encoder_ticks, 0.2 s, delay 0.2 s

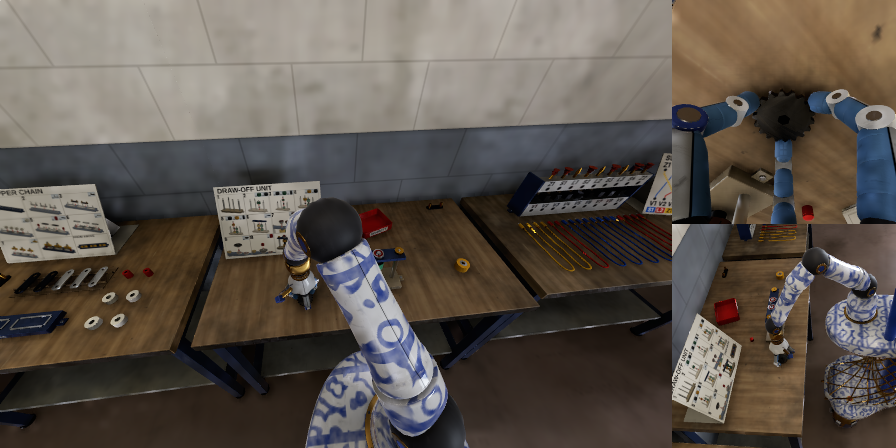R joints -35 39 -6 110 7 31 10, 438 224 882, 0 0 -100, 97 26 0, 50, tips 0 -33 146, 28 16 147, -29 16 146. Torso joints 591. Base. Camera 23 145 1621, 73 -6 -68, -8 -100 0
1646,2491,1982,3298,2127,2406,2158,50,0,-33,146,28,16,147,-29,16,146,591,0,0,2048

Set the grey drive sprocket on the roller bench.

1648,2497,1983,3299,2128,2398,2157,50,0,-34,146,29,16,147,-30,16,147,591,0,0,2048
